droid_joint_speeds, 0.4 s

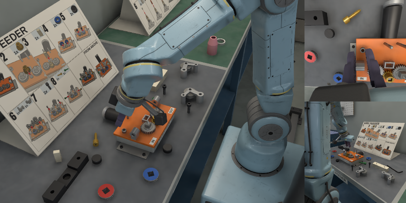R joints -17 5 26 116 -32 50 31, 406 255 96, 35 7 -93, 19 -98 0, 18. Torso joints 355. Camera 63 773 698, 33 -68 -66, -91 -41 -3

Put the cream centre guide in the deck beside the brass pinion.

[-0.11, 0.85, 0.07, -1.09, -0.19, 0.89, -1.00, 0.75, 0.000]
